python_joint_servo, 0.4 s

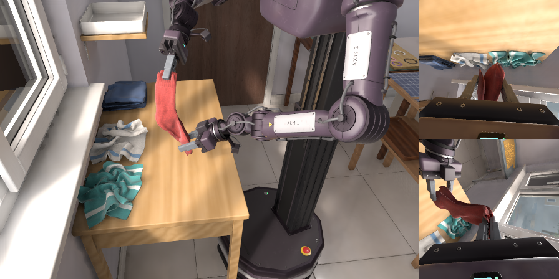R joints 8 51 -30 127 -39 -24 -35, 445 -52 1141, 50 66 -57, 34 45 82, 4. L joints 20 36 -88 94 27 -20 -138, 416 -6 917, 68 -51 -53, 58 81 -3, 46. Torso joints 943. Base. Camera 633 753 1577, -29 -72 -64, -93 37 0
right.servo_j([0.140, 0.896, -0.528, 2.224, -0.675, -0.413, -0.604])
right.gripper.move(0.004)
left.servo_j([0.353, 0.628, -1.535, 1.634, 0.467, -0.356, -2.404])
left.gripper.move(0.046)
torso.move(0.943)
base.move(0.000, 0.000, 0.000)

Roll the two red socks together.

right.servo_j([0.141, 0.895, -0.528, 2.224, -0.678, -0.414, -0.602])
right.gripper.move(0.000)
left.servo_j([0.354, 0.629, -1.535, 1.635, 0.466, -0.358, -2.403])
left.gripper.move(0.030)
